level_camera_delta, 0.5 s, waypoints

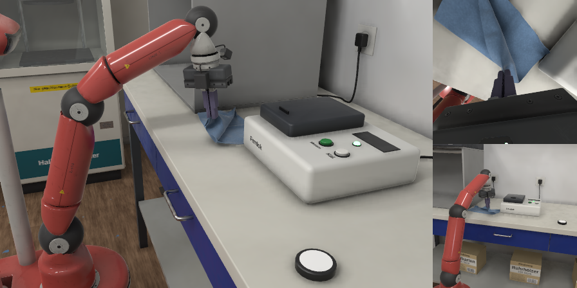R -9 352 996, 11 99 0, 92 -11 -39, 2. Camera 1315, 0 40 92, 100 0 0

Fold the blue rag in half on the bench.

R527483494493464479501
